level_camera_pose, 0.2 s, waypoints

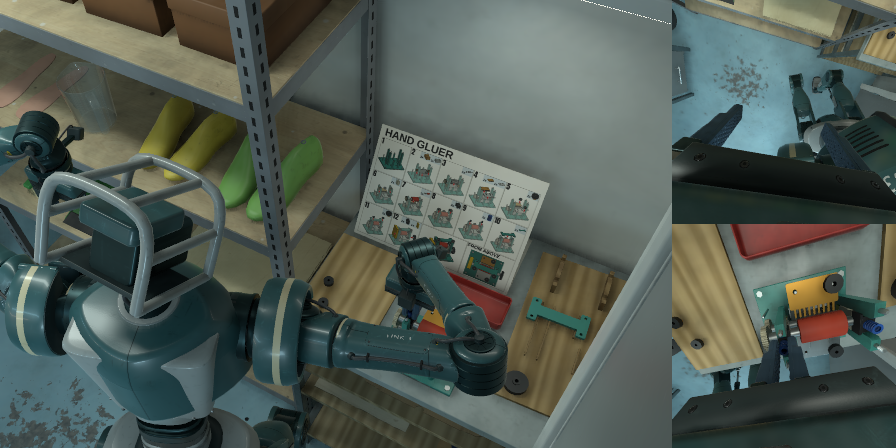R 134 1281 764, 0 100 0, 88 0 -48, 12. L -515 989 813, 0 100 0, 88 0 -47, 110. Base. Camera 1421, -2 79 62, 100 2 0
R533820441500600500588500452012 L371747453500600500588500453110 B500500500

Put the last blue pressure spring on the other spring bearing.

R533821441500600500588500452010
